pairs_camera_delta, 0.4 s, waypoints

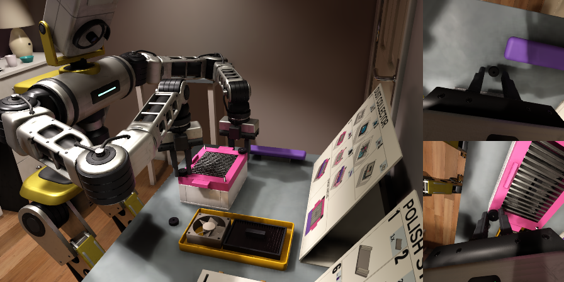R -74 75 919, 6 90 43, 97 -16 19, 22. L 88 47 1116, 5 90 43, 92 12 -37, 37. Base. Camera 1351, -6 -90 -43

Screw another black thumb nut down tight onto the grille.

R: position x=+0 y=+0 z=+0 grip=+13 | base forward=+0 left=+0 turn_left=+0.0
